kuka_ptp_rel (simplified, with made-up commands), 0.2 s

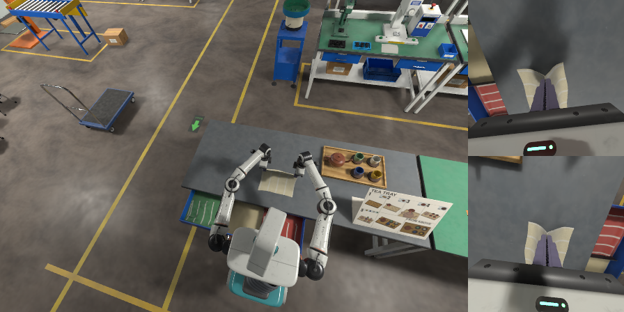R joints 99 10 -93 42 -81 94 -57, 620 -125 933, 1 5 -100, -100 1 -1, 3. L joints 101 4 -100 35 -73 93 -60, 620 94 931, -1 -5 -100, 100 -1 -1, 3. Torso joints 283. Base. Camera -78 20 2284, 48 20 -85, 26 -96 -8

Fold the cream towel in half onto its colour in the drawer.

R: PTP_REL {A1 1.49, A2 -0.18, A3 0.46, A4 -0.36, A5 0.44, A6 1.62, A7 0.01}
R: GRIP(1.9)
L: PTP_REL {A1 1.56, A2 0.04, A3 0.53, A4 0.07, A5 0.39, A6 1.61, A7 0.25}
L: GRIP(0.7)
